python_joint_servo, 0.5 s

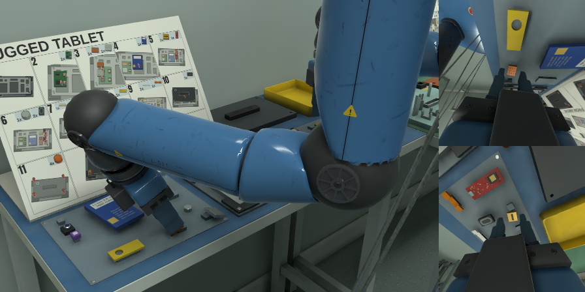R joints 8 9 88 0 -96 -80, 487 -271 35, 0 0 -100, 95 -31 0, 34. L joints 25 -6 101 26 -104 63, 370 249 39, 2 -46 -89, 99 -9 7, 32. Torso joints 751. Base. Camera -173 591 487, 69 -57 -45, -64 -77 0
right.servo_j([0.135, 0.150, 1.528, -0.001, -1.679, -1.396])
right.gripper.move(0.034)
left.servo_j([0.444, -0.112, 1.759, 0.453, -1.819, 1.093])
left.gripper.move(0.032)
torso.move(0.751)
base.move(0.000, 0.000, 0.000)

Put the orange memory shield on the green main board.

right.servo_j([0.135, 0.150, 1.527, -0.001, -1.678, -1.396])
left.servo_j([0.431, -0.102, 1.733, 0.445, -1.811, 1.083])
